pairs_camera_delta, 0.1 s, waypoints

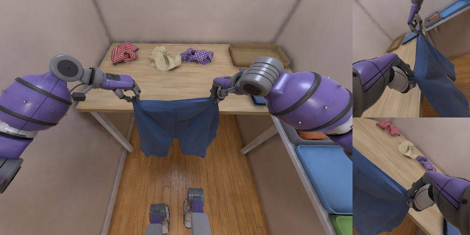R 161 -73 513, 0 54 84, -21 -82 53, 0, tips 16 41 123, 25 53 125, 5 51 124, -10 43 56. L -175 -72 514, 13 48 87, -90 43 -11, 0, tips 17 -44 122, 24 -57 125, 6 -54 124, -10 -43 56. Base. Head 0 57. Camera 1313, 0 -54 -84

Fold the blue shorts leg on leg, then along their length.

R: position x=+1 y=-3 z=+0 rotation rx=+0.4 ry=+0.0 rz=+0.2 thumb thumb_x=+2 thumb_y=+17 thumb_z=-8 index index_x=-3 index_y=-10 index_z=-4 middle middle_x=+0 middle_y=-7 middle_z=-4 ring ring_x=+0 ring_y=-1 ring_z=+0 | L: position x=-2 y=-2 z=+1 rotation rx=-0.1 ry=+0.0 rz=-0.2 thumb thumb_x=+1 thumb_y=-15 thumb_z=-8 index index_x=-3 index_y=+10 index_z=-5 middle middle_x=+0 middle_y=+7 middle_z=-4 ring ring_x=+0 ring_y=+1 ring_z=+1 | base forward=+81 left=+0 turn_left=+0.1 | head pan=+0.0 tilt=-0.8
